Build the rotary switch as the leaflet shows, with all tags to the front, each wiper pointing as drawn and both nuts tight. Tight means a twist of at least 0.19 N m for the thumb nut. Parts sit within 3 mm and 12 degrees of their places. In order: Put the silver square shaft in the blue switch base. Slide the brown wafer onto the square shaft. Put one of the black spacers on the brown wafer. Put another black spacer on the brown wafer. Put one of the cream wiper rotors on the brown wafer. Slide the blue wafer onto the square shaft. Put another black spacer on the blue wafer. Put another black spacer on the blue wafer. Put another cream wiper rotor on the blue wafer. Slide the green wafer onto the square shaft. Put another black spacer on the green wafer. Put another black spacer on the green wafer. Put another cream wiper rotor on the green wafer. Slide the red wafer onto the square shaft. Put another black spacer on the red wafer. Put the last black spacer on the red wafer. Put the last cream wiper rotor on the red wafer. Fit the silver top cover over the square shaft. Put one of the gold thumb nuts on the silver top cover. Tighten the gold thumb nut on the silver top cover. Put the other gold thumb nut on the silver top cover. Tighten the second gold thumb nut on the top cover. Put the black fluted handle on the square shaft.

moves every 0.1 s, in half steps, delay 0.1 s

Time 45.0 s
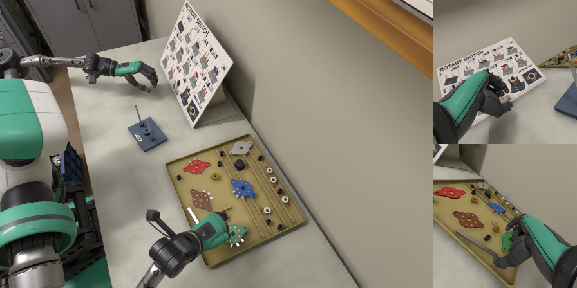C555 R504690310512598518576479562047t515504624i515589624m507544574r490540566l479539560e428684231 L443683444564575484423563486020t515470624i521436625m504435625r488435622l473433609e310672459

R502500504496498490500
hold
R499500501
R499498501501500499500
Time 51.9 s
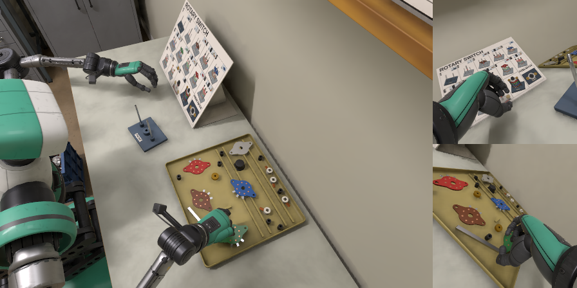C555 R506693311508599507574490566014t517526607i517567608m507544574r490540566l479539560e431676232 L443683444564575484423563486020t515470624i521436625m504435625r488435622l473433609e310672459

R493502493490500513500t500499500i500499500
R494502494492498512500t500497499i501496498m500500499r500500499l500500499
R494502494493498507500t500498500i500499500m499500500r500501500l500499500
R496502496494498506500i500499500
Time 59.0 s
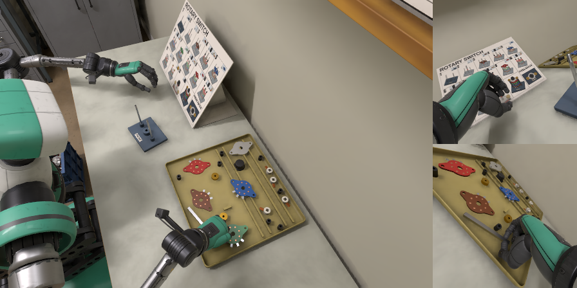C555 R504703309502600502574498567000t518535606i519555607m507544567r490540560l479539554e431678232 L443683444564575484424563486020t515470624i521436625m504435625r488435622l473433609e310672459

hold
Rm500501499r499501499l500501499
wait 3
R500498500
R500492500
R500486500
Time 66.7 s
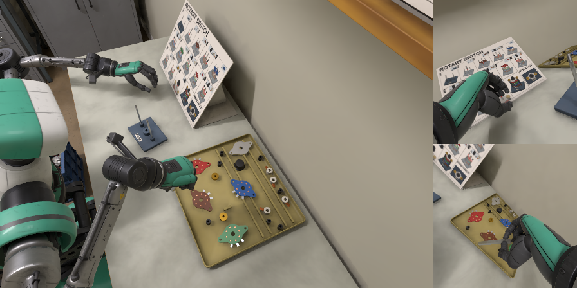C555 R482658329500600500580500561000t517535606i519554608m507545565r490542557l478541552e434643241 L443683444564575484423563486020t515470624i521436625m504435625r488435622l473433609e310672459

Re458456504
Re452452507
Re448448511
Re445444517
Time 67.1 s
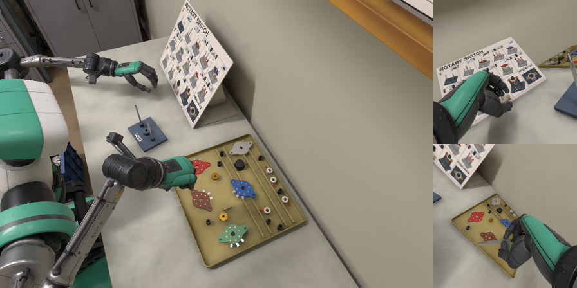C555 R482658330500600500580500561000t517535606i519554608m507545565r490542557l478541552e422631243 L443683444564575484423563486020t515470624i521436625m504435625r488435622l473433609e310672459

Re443444523
Re441444530
Re441446535
Re443448540
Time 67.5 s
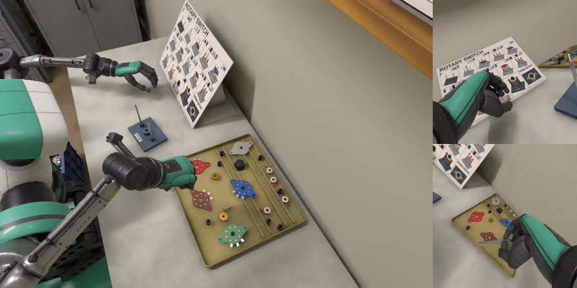C555 R481658330500600500580500561000t517535606i519554607m507545565r490542557l478541552e413622246 L443683444564575484423563486020t515470624i521436625m504435625r488435622l473433609e310672459

Re458464532
R500498497
hold
hold
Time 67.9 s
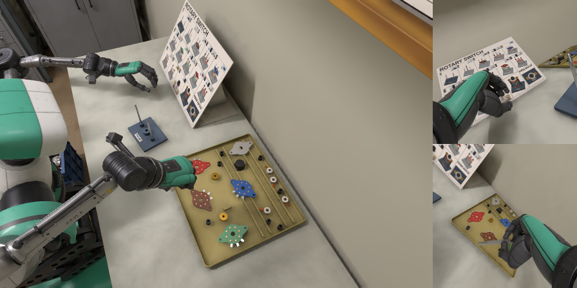C555 R481658329500600500580500561000t517535606i519554607m507545565r490542557l478541552e405615252 L443683444564575484423563486020t515470624i521436625m504435625r488435622l473433609e310672459

hold
R494504492501498499500
R488512480503494497500e499528466
R481520468504490496500e501552441
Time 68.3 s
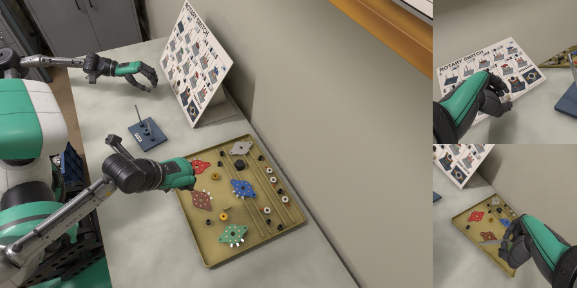C555 R481659328501600500579499561000t517535606i519554607m507545565r490542557l478541552e405616251 L443683445564575484424563486020t515470624i521436625m504435625r488435622l473433609e310672459

R474524458506486497500e504574426
R469526451507482496500e501594421
R468528450507480493500
R469526454507478493500
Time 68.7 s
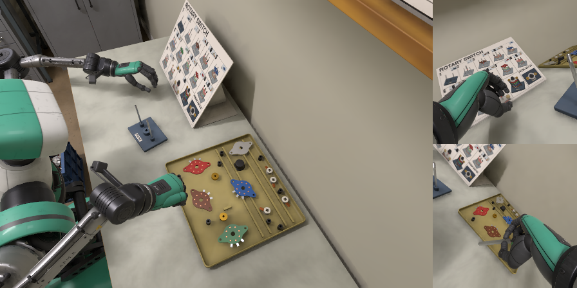C555 R476664320504600506572493569000t517535606i519554607m507545565r490542557l478541552e405630237 L443683444564575484423563486020t515470624i521436625m504435625r488435622l473433609e310672459

R471522458507478493500
R475518465506478494500
R480514472506478494500
R485508483506476494500
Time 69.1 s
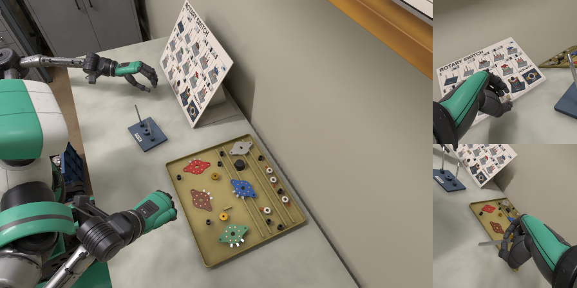C555 R470669312508599512560485579000t517535606i519554607m507545565r490542557l478541552e399647227 L443683444564575484424563486020t515470624i521436625m504435625r488435622l473433609e310672459

R491502489506476494500
R496496496506478497500
R500488500504478498500
R499482504503476500500
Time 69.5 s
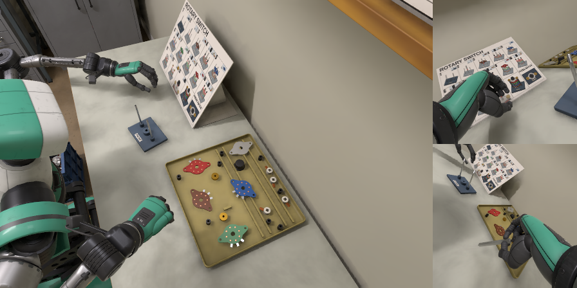C555 R469669310509598518545480587000t517535606i519554607m507545565r490542557l478541552e398654225 L443683444564575484423563486020t515470624i521436625m504435625r488435622l473433609e310672459

R499478507501474501500
R496472510503476500500
R496468513503476500500
R495464511503476500500
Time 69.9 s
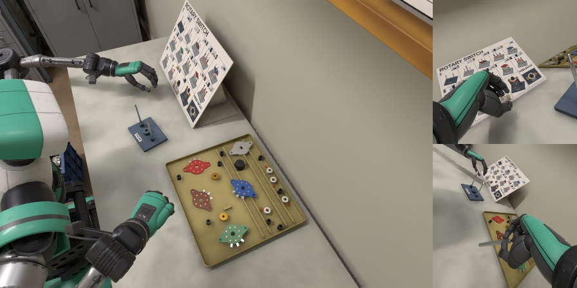C555 R468664312506598521529478593000t517535606i519554607m507545565r490542557l478541552e406657225 L443683444564575484423563486020t515470624i521436625m504435625r488435622l473433609e310672459

R496464513503476500500
R498466514503476500500
R498470517503476500500
R496478518503476500500
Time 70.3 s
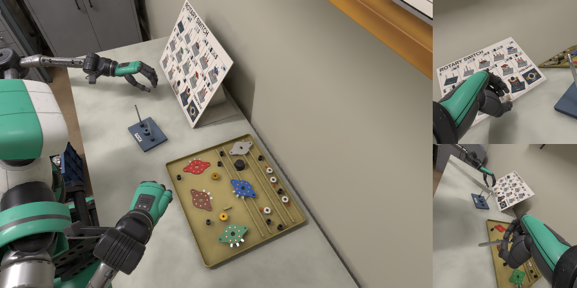C555 R467657315502597524512476596000t517535606i519554607m507545565r490542557l478541552e419662227 L443683444564575484424563486020t515470624i521436625m504435625r488435622l473433609e310672459

R495484520503478500500
R495492523500490500500
R493496524499504501500
R492496531496514502500
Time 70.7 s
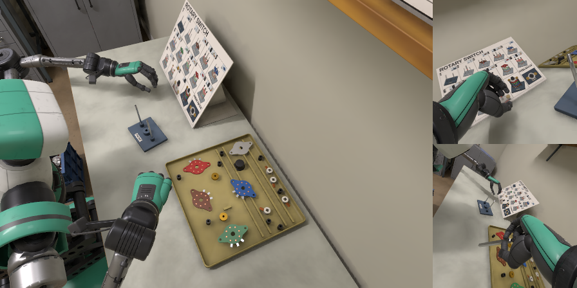C555 R467654320500597525502475597000t517535606i519554607m507545565r490542557l478541552e433669233 L443683444564575484423563486020t515470624i521436625m504435625r488435622l473433609e310672459

R494496538496518502500
R495500545494520503500
R496500551494520503500
R496500557496520502500i500497499
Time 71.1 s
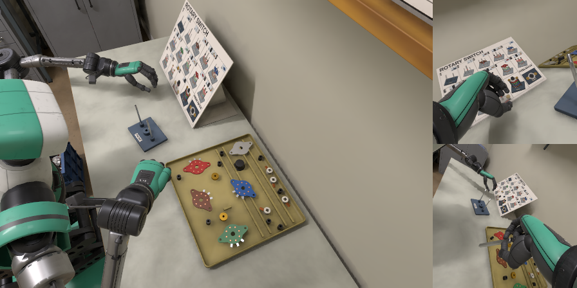C555 R466654328501598521515479597000t517535606i519554607m507545565r490542557l478541552e442673240 L443683444564575484423563486020t515470624i521436625m504435625r488435622l473433609e310672459

R494500561496520502500
R493502565496520502500
R490504571496520502500t501505498i501496498
R492506572496520502500
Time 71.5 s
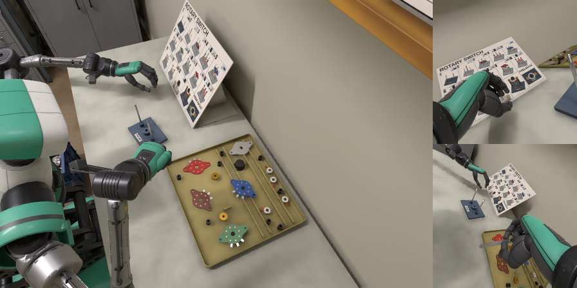C555 R464655341502598517529483594000t517535606i519554608m507545565r490542557l478541552e453674251 L443683444564575484423563486020t515470624i521436625m504435625r488435622l473433609e310672459

R495504572496520502500
R495504575496520502500
R495506578496520502500
R496506579496520502500
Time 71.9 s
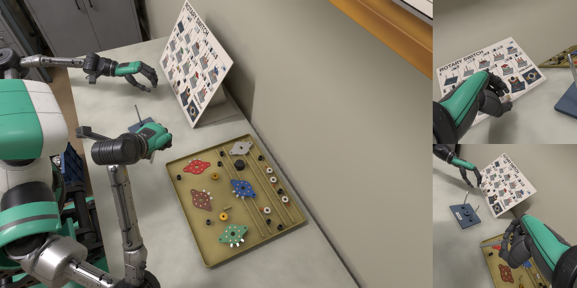C555 R463656358502599513544487589000t517536606i519554608m507545565r490542557l478541552e463669269 L443683444564575484423563486020t515470624i521436625m504435625r488435622l473433609e310672459

R498504578496520502500
R498502575496520502500
R495504572496520502500
R493504571496520502500e504468568
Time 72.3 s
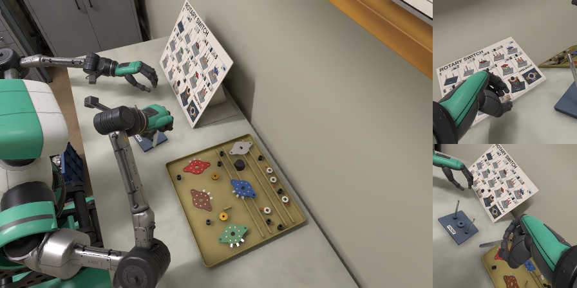C555 R463657372502600509555491583000t517536606i519554608m507545565r490542557l478541552e466665282 L443683444564575484423563486020t515470624i521436625m504435625r488435622l473433609e310672459

R493504571496520502500
R495506569496520502500
R493508568494520503500
R492508564496520502500
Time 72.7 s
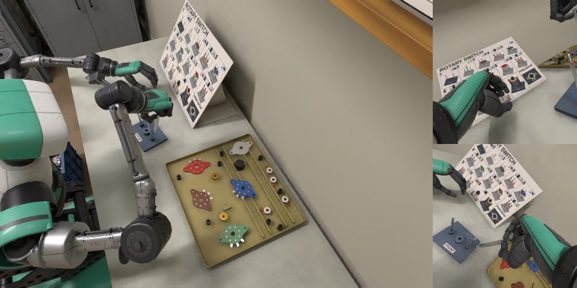C555 R462659387501600505567495574000t517536606i519554608m507545565r490542557l478541552e466659296 L443683444564575484423563486020t515470624i521436625m504435625r488435622l473433609e310672459

R490506557496520502500
R490508548496520502500e484468546
R487510543496520502500e481460537
R477510536497514500500e484470531
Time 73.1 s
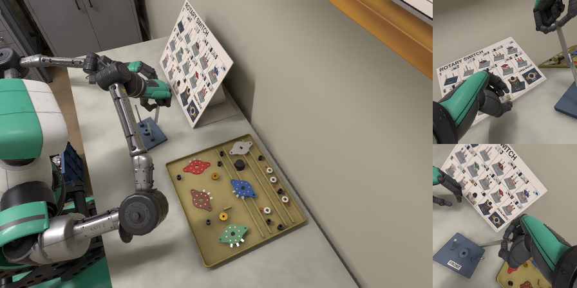C555 R460660398500600501577499564000t517536606i519554608m507545565r490542557l478541552e464654309 L443683444564575484423563486020t515470624i521436625m504435625r488435622l473433609e310672459

R467514529e488486530
R451516517500502500500e490482513
R438520504e490478504
R443522493e497490500
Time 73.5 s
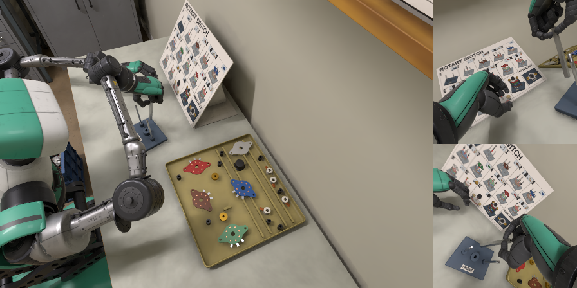C555 R452664403500600500580500560000t518536606i519554608m507545565r490542557l478541552e461649315 L443683445564575484423563486020t515470624i521436625m504435625r488435622l473433609e310672459

R457518487e500500497
R474516486e503500491
R484508488e500492489
Re500494492
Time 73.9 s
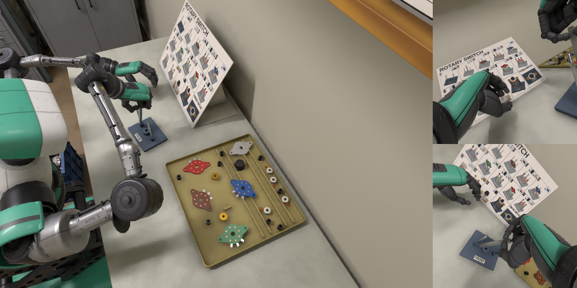C555 R444668401500600500580500560000t518536606i519554608m507545565r490542557l478541552e460648314 L443683445564575484423563486020t515470624i521436625m504435625r488435622l473433609e310672459

hold
hold
hold
hold
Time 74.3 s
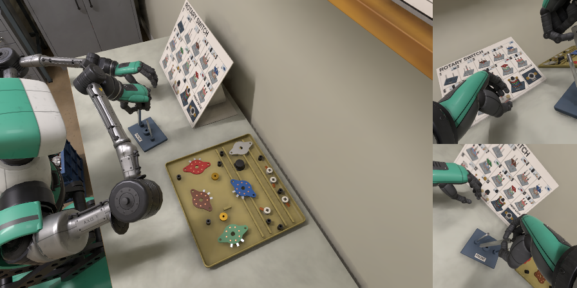C555 R443668400500600500580500560000t518536606i519554608m507545565r490542557l478541552e460647313 L443683444564575484423563486020t515470624i521436625m504435625r488435622l473433609e310671459

R499498499
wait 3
R500500500500498497500
R500500500497498494500
R499500501496496493500
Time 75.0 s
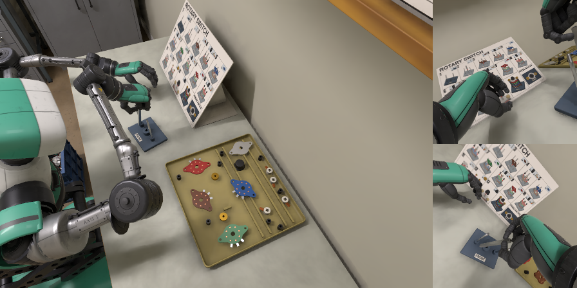C555 R443668400501600499579499561000t518536606i519554608m507545565r490542557l478541552e460647313 L443683444564575484423563486020t515470624i521436625m504435625r488435622l473433609e310671459

R499500501496496493500
R499500501496496493500
R500498500496496493500
R500498500494496492500
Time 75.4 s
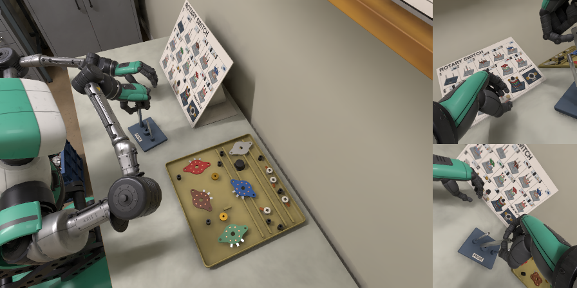C555 R443668401507600496577497563000t518536606i519554608m507545565r490542557l478541552e459645314 L443683444564575484423563486020t515470624i521436625m504435625r488435622l473433609e310671459

R500500500496496490500
R500502500496494490500
R499502501496494493500
R500500503496496493500
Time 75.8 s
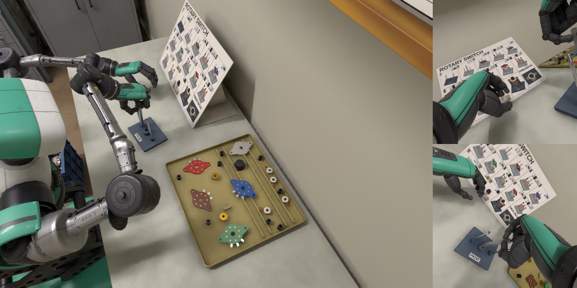C555 R444669401513599493575495566000t518536606i519554608m507545565r490542557l478541552e459645315 L443683444564575484423563486020t515470624i521436625m504435625r488435622l473433609e310671459

R500500503494496492500e492486503
R499500501494496492500e490480499
R499502501494494492500e491480497
R499498501497494492500e490478496
